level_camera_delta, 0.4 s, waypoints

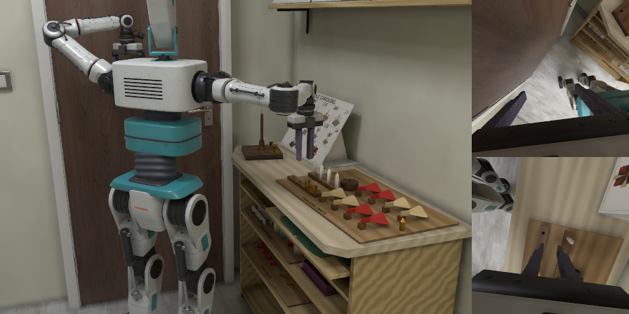R 254 532 1763, 0 100 1, 92 0 40, 34. L -472 294 2156, 0 100 0, 89 0 -46, 128. Base. Camera 1492, 0 29 96, 100 1 0

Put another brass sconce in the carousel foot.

R499540405498487500501 L500500500
